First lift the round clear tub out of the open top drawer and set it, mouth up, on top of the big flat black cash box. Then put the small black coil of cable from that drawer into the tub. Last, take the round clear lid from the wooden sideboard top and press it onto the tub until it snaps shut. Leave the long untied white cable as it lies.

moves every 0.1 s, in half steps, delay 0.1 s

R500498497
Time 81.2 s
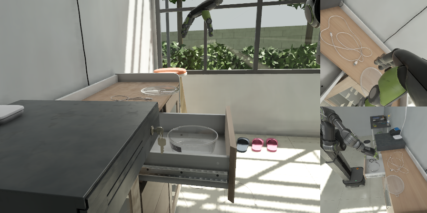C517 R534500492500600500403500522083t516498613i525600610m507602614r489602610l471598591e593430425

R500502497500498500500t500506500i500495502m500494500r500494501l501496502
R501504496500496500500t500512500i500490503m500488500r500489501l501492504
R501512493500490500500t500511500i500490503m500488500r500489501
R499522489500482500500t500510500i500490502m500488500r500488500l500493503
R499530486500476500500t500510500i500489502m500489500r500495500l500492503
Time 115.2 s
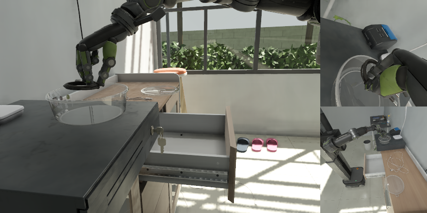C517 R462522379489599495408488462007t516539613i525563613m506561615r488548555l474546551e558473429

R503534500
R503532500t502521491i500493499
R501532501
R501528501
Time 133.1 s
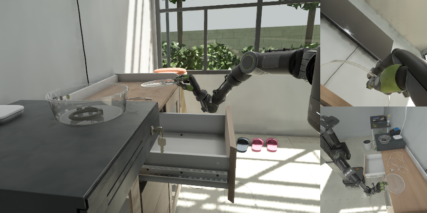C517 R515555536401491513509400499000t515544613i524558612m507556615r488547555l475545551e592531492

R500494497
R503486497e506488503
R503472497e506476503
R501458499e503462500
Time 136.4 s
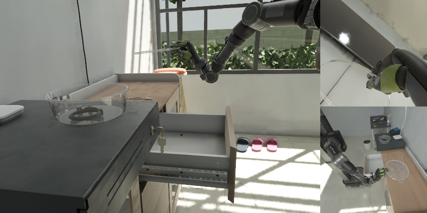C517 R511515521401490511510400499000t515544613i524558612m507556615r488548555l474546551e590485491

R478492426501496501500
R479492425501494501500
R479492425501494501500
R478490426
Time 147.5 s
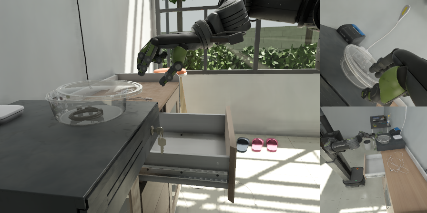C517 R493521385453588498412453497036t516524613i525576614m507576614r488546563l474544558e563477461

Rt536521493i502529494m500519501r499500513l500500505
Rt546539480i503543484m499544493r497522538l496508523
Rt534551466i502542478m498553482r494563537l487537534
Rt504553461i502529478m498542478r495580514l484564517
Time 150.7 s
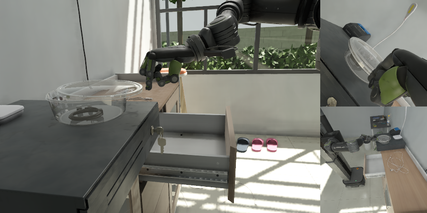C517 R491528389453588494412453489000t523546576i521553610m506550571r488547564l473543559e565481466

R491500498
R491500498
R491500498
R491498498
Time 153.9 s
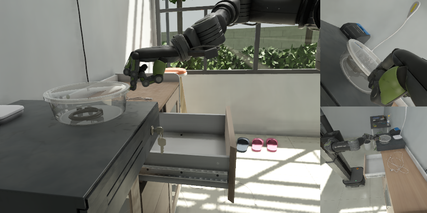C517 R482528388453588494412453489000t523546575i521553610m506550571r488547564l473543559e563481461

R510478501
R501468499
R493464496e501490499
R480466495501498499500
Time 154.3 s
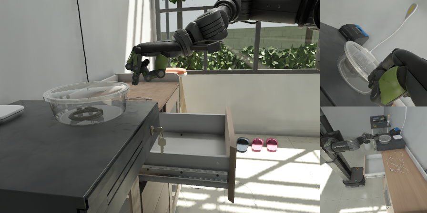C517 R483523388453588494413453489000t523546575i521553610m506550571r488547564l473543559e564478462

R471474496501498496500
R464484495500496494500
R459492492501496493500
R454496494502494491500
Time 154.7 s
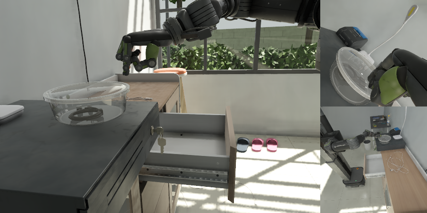C517 R478519387456589493411455488000t523546575i521553610m506550571r488547564l473543558e563477460

R454498494502494491500
R453498495501494493500
R453498493501494493500
R454502494501496493500
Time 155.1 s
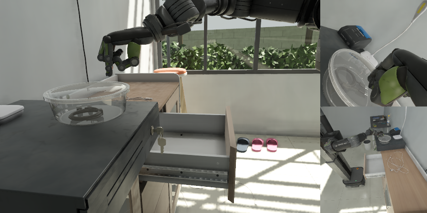C517 R468519386462592493409461483000t523546575i521553610m506550571r488547564l473543558e560477453

R460506494500496494500
R469514496500498497500
R477518496
R487516496
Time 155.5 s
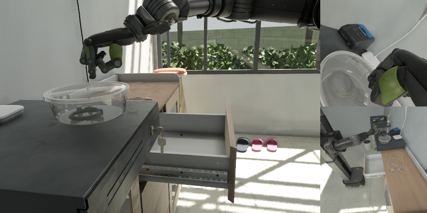C517 R459520385466594492408466481000t523546575i521553610m506550571r488547564l473543558e558480445

R494510497500500500500
hold
R500502500
R501500499
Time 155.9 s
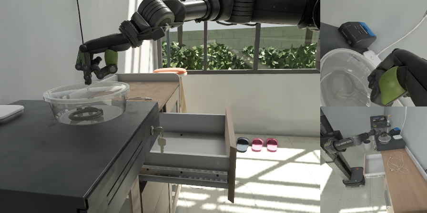C517 R457523385467594492408466481000t523546575i521553610m506550571r488547564l473543558e557482442

hold
hold
hold
R501500501
R500502500
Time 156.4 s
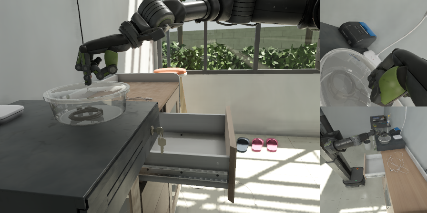C517 R457523385467594492408466481000t523546575i521553610m506550571r488547564l473543558e557482442

R500504500
R501504499
R501504499
R501504499
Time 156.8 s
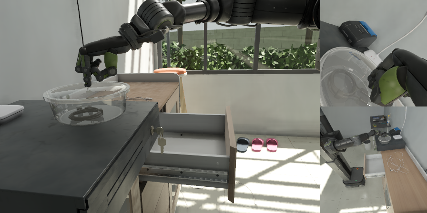C517 R457524385467594492408466481000t523546575i521553610m506550571r488547564l473543558e557482442

R503504500
R503504500
R503502500
R501504499
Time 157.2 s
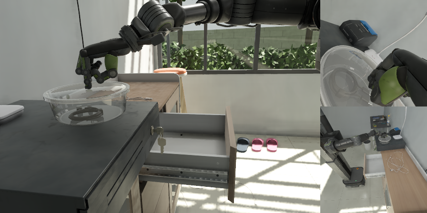C517 R457525385467594492408466481000t523546575i521553610m506550571r488547564l473543558e557483442

R501506499
R501508499
hold
R501510499
hold
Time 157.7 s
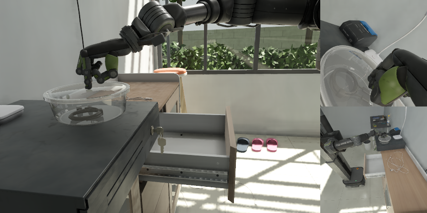C517 R457525385466594492408465481000t523546575i521553610m506550571r488547564l473543558e557483442

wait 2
R500512500
R500514500
R500518500
R499522499
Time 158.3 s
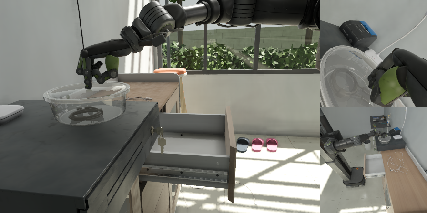C517 R457525385466594492408465481000t523546575i521553610m506550571r488547564l473543558e557483442

R499524499
R500526500503500497500
R499530499
R499532499
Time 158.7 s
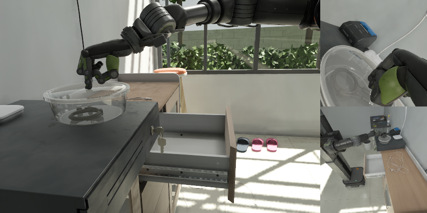C517 R457525385465593492409464481000t523546575i521554610m506550571r488547564l473543558e557483442

R499534499
hold
hold
R497538497i501497499
R499540499
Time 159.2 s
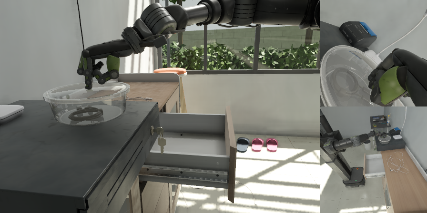C517 R457526385464593491409463481000t523546575i520554610m506550571r488547564l473543558e557483442

R499544499
R499546499i500496499
R497548497
R497550497i501495498
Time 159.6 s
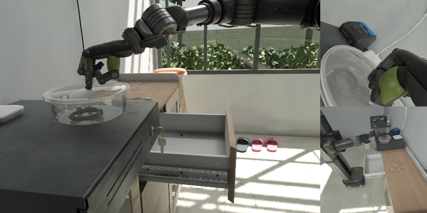C517 R458526385464593491409463481000t523546575i521555610m506550571r488547564l473543558e557483443

R496554499
R496556499i501493498
R496558499i501491497
hold
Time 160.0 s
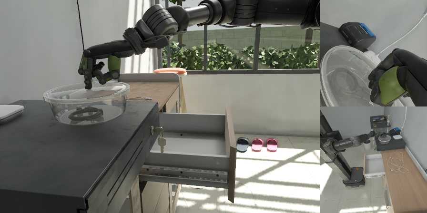C517 R458526385463592491410462481000t523546575i520556611m506550571r488547564l473543558e557484443

R494558500
hold
Ri502491497
hold
R496556499i502490496
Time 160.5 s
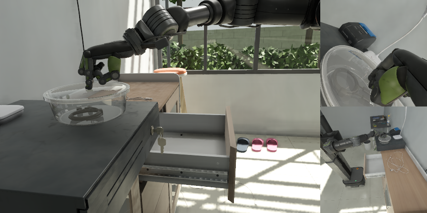C517 R458526385463592490410462481000t523546575i521555611m506550571r488547564l473543558e557484443

R494550497
R494542497e497516492
R494532497e500516497
R497522497i501490496e500508497
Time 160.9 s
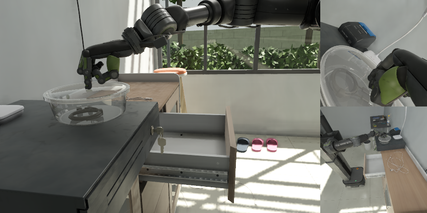C517 R457525385464593491409462481000t523546575i521554610m506550571r488547564l473543558e557484442

R499510499i501491496
R501500499
R503488500i502491496
R504478498
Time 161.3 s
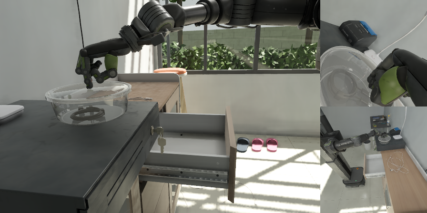C517 R457525385466594492408465481000t523546575i522548608m506550571r488547564l473543558e557484442

R510466498500500503500i499502501
R520464499500502506500i498505502
R528472499499504513500i498506502
R534486498500506518500i499505502
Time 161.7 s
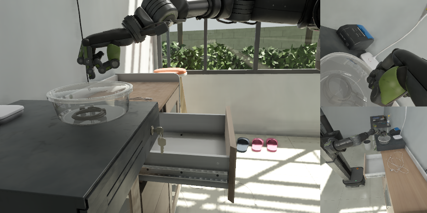C517 R459519385464593493409463482000t522546575i522549608m506550571r488547564l473543558e558480444

R538498497498506526500
R540504498497508530500
R541506496496508531500i500499500
R542504495496510531500i500499500
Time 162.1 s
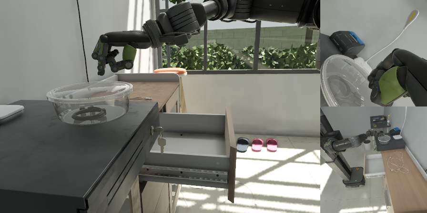C517 R466518385446584494417446487000t523546575i521553610m506550571r488547564l473543558e560478452

R542504495497510533500
R542506495497508533500
R541508496499508531500e497534503
R538508497497510530500
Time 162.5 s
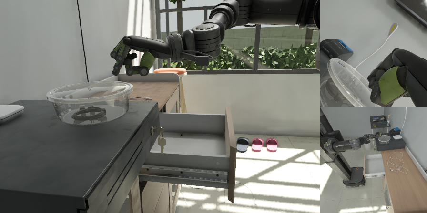C517 R474519384428569495431428493000t523546575i521553610m506550571r488547564l473543558e560483456

R538508494496510531500
R538510494497510533500
R535516494499508531500
R531522496500508527500
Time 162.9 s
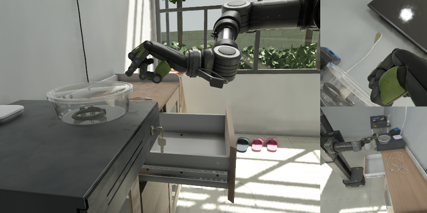C517 R483520383413549500451413499000t523546575i521553610m506550571r488547564l473543558e559490453

R521532497498508523500
R513542498500506521500
R507544498501504517500
R504536498501504514500
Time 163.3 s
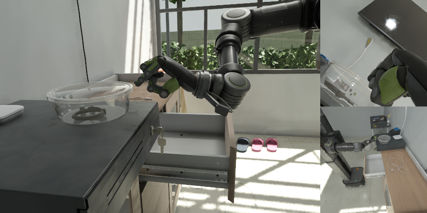C517 R486527383407537503463407501000t523546575i521553610m506550571r488547564l473543558e558496449

R504526498500504508500
R503518500500502506500
R494508500
R487506502
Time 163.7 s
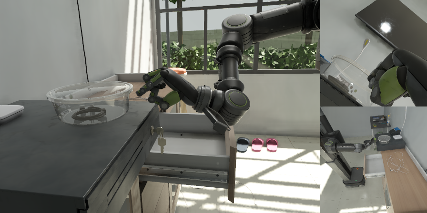C517 R486532383405531505469405502000t523546575i521553610m506550571r488547564l473543558e558501445

R483502501
R486500501
R487498499
R489498501
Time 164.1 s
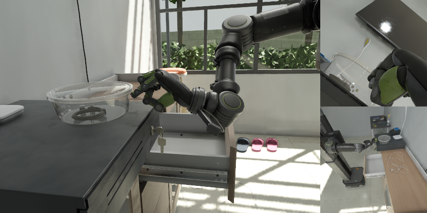C517 R482532384405531505469405502000t523546575i521553610m506550571r488547564l473543558e558501444

hold
R497498500
hold
hold
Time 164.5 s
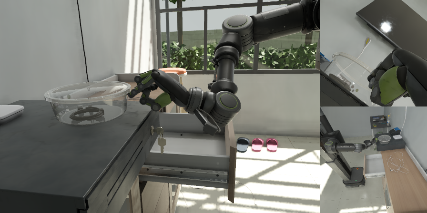C517 R481532384405531505469405502000t523546575i521553610m506550571r488547564l473543558e558501443

hold
R501498499
R501496499
R500494500
R500494500
R500494500
R501492499
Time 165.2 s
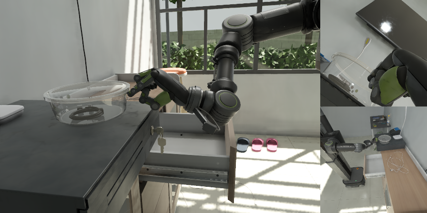C517 R481531384405531505469405502000t523546575i521553610m506550571r488547564l473543558e558501444

hold
R500494500
hold
hold
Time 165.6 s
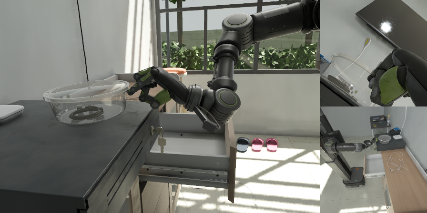C517 R481530384405531505469405502000t523546575i521553610m506550571r488547564l473543558e558500444

hold
R501500499
R501504499
R504506498
R504506498i499500500
R503506500
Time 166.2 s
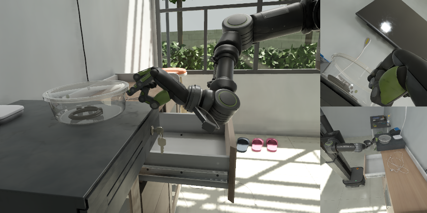C517 R481531384405531505469405502000t523546575i521553610m506550571r488547564l473543558e558501444

R501506499
R503504500
R504504498e501508501
R510502498e503508506
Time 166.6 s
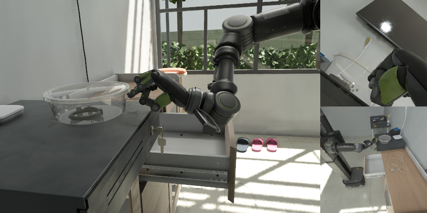C517 R481532384405531505469405502000t523546575i521553610m506550571r488547564l473543558e558502443

R515502498
R523498499
R531496498
R540486501501500499500
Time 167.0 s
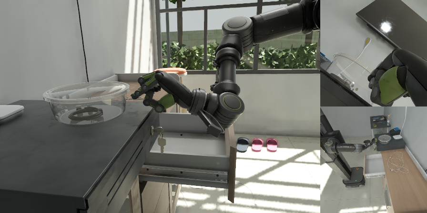C517 R484533384405531505469405502000t523546575i521553610m506550571r488547564l473543558e558502444

R547476502500500497500
R549468509500500492500
R546464515499500486500
R542460522499500483500
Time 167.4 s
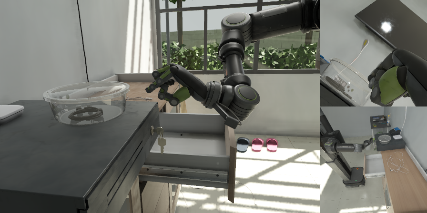C517 R494528385407535504465406502000t523546575i521553610m506550571r488547564l473543558e559497451

R544460526499500480500
R543460528500500479500
R538460529499502477500
R538460529499502477500
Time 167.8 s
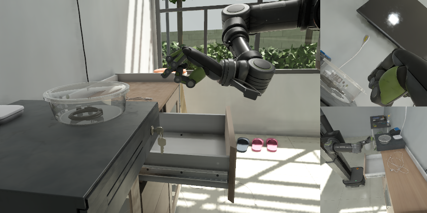C517 R503520390413549504451413502000t523546575i521553610m506550571r488547564l473543558e562489462

R540460530499500477500e529476548
R540462528500500479500e531478549
R540464528499500480500
R537466522499500480500
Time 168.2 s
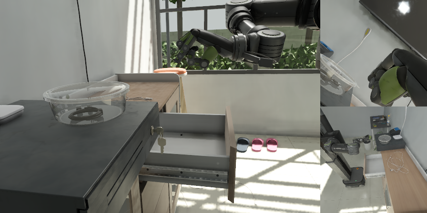C517 R510514396420561504440420503000t523546575i521553610m506550571r488547564l473543558e567485470

R531470520499500483500
R521478513499500489500
R512488508501500493500
R506494503
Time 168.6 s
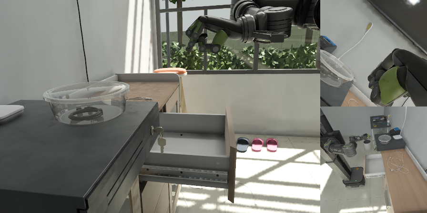C517 R517508401428570503430428503000t523546575i521553610m506550571r488547564l473543558e573481477

hold
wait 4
R500500497
hold
R500500497
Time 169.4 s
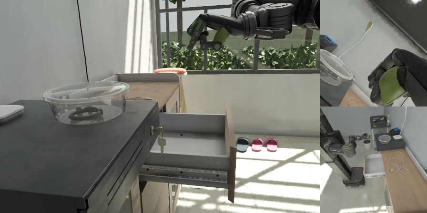C517 R517508401429570503430429503000t523546575i521553610m506550571r488547564l473543558e573480477

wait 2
Rt500501502i500502500
Rt499498513i499514503m500500510r500498504
Rt496482532i501530503m499511530r500498524l501499511
Rt494461536i501539501m499530541r499517543l499510530
Rt495456524i504533498m500546532r499544543l497535536
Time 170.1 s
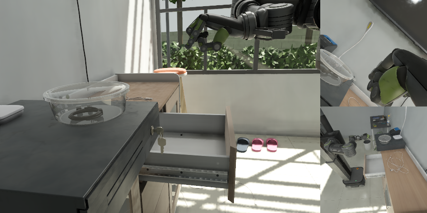C517 R517508401429570503430429503006t520540597i520570613m505553591r488543578l474542565e573480477

Rt497468509i504523496m501538516r500551524l496550523
Rt499483500i503513497m501524502r502538504l497543504
Rt500492499i502507498m501513499r502519497l501525494
hold
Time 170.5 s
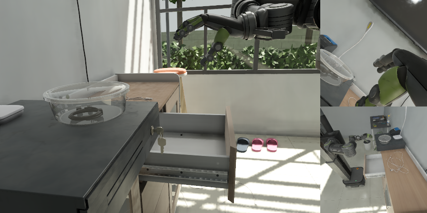C517 R517508401429570503430429503078t516502614i524596611m506595615r488592613l469588596e573480477

Rt500498500r500505499
Rm500501500r500503499
hold
hold
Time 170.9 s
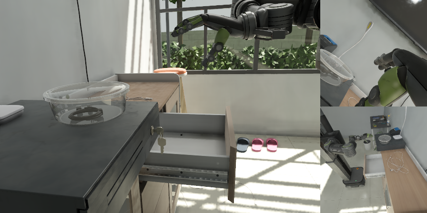C517 R517508401429570503430429503083t516498613i525600610m507602614r489601610l471597591e573480477

hold
hold
hold
hold
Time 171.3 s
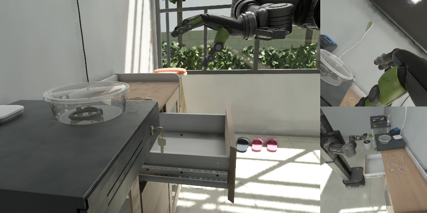C517 R517508401429570503430429503083t516498613i525600610m506602614r489602610l471597591e573480477

hold
hold
hold
hold
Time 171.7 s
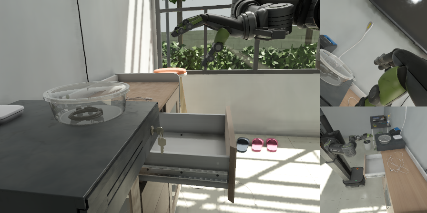C517 R517508401429570503430429503083t516498613i525600610m506602614r489602610l471597591e573480477

done
